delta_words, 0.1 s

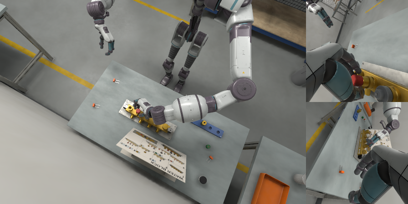R -318 1014 702, -35 86 -36, 72 0 -70, 48, tips 22 24 153, 30 92 155, 6 92 154. L -75 1096 278, -42 89 -17, 43 3 -90, 37, tips 21 -29 153, 34 -86 154, 9 -87 154. Camera 1219, 2 95 30, 100 -2 0

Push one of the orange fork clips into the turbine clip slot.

R down 1 tipaway 0t500500500i500500500 L right 1 up 21 tipaway 0 close 1t500500500i500499500m500500500
